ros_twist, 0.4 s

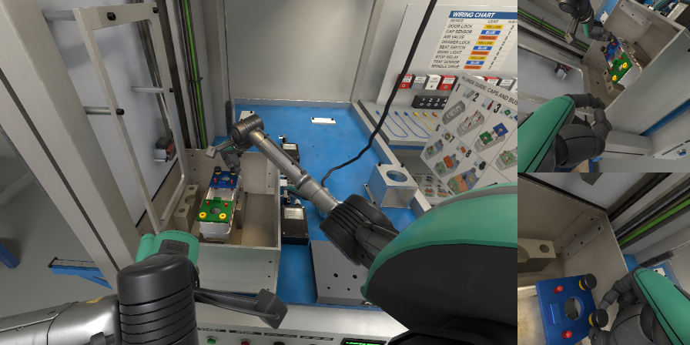R 640 -357 978, 3 -17 -99, 100 4 2, 13, tips 15 27 124, 16 65 125, 7 45 63, -10 43 56, -22 42 51. L 319 -62 1073, 26 25 -93, -83 55 -9, 0, tips 33 -78 95, 29 -110 121, 5 -40 64, -10 -37 59, -22 -38 54. Base. Head -36 36. Camera 83 -51 1436, 65 -47 -60, -58 -81 2

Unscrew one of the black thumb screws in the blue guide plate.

right_twist: {linear: {x: -0.001, y: -0.004, z: 0.000}, angular: {x: 0.56, y: -0.25, z: -1.94}}
right_gripper: {position: 0.013}
right_thumb: {thumb_x: 0.000, thumb_y: 0.000, thumb_z: 0.000}
right_index: {index_x: 0.000, index_y: 0.000, index_z: 0.000}
right_middle: {middle_x: 0.000, middle_y: -0.001, middle_z: 0.008}
right_ring: {ring_x: 0.000, ring_y: 0.000, ring_z: 0.000}
right_little: {little_x: 0.000, little_y: 0.000, little_z: 0.000}
left_twist: {linear: {x: 0.000, y: 0.000, z: 0.000}, angular: {x: 0.00, y: 0.00, z: 0.00}}
left_gripper: {position: 0.000}
left_thumb: {thumb_x: 0.000, thumb_y: 0.000, thumb_z: 0.000}
left_index: {index_x: 0.000, index_y: 0.000, index_z: 0.000}
left_middle: {middle_x: 0.000, middle_y: 0.000, middle_z: 0.000}
left_ring: {ring_x: 0.000, ring_y: 0.000, ring_z: 0.000}
left_little: {little_x: 0.000, little_y: 0.000, little_z: 0.000}
cmd_vel: {linear: {x: 0.000, y: 0.000}, angular: {z: 0.000}}
head: {pan: 0.00, tilt: 0.00}
